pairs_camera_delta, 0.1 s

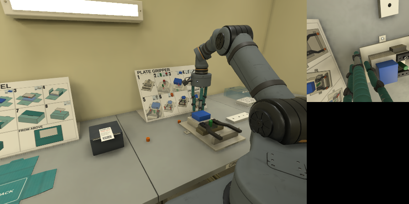R 251 42 806, 4 94 33, 81 16 -56, 37. Base. Camera 1222, -4 -94 -34

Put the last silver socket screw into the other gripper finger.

position x=+0 y=+5 z=+2 rotation rx=+0.5 ry=+0.1 rz=-0.2
